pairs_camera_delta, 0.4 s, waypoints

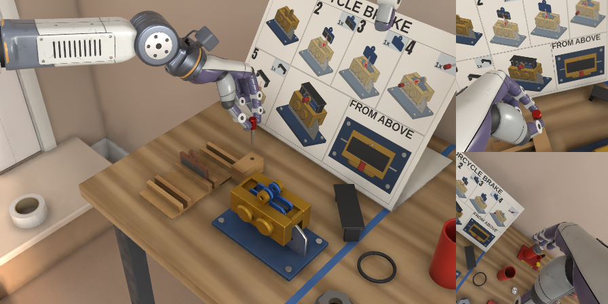R 182 -151 532, 2 76 65, 68 -49 55, 96, tips 15 -12 123, 21 106 124, 4 106 125, -13 107 122, -28 104 102. L 40 -57 946, 39 87 30, -67 49 -55, 3, tips 16 -33 124, 16 -58 126, 7 -44 67, -10 -41 59, -21 -40 54. Camera 1554, -2 -76 -65

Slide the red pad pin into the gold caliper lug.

R: position x=+0 y=+0 z=+0 | L: position x=-33 y=+2 z=-51 rotation rx=+20.8 ry=+10.9 rz=+10.0 grip=-3 thumb thumb_x=+1 thumb_y=-6 thumb_z=-2 index index_x=+1 index_y=+6 index_z=-2 middle middle_x=+0 middle_y=+0 middle_z=-1 ring ring_x=+0 ring_y=+0 ring_z=+0 little little_x=+1 little_y=+0 little_z=-1
